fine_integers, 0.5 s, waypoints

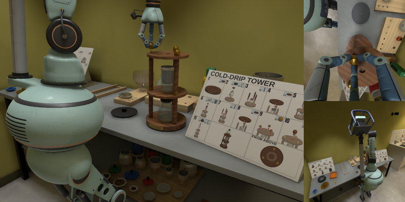R 262 -190 361, -3 3 -100, 91 -41 -4, 17, tips 0 -18 144, 14 7 144, -14 8 144. Base. Camera -594 -742 473, 79 51 -34, 54 -84 0
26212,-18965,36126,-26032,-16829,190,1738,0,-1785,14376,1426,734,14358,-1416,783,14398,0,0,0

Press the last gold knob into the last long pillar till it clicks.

26229,-18964,35280,-25961,-16830,189,328,0,-81,13447,-666,-415,12960,599,-423,13150,1,44,1
